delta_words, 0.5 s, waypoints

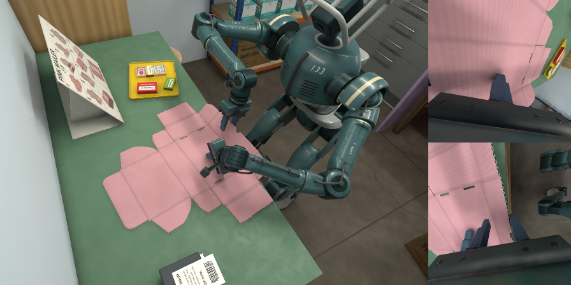R 108 765 681, -16 98 -11, 80 19 56, 42. L 42 805 567, -34 76 56, -38 -65 66, 0. Base. Camera 823, 6 79 61, 100 -7 0

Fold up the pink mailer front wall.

R left 18 up 11 near 16 tipaway 4 tipright 6 close 1 L right 2 down 4 away 2 tipright 1 open 1 B500500500
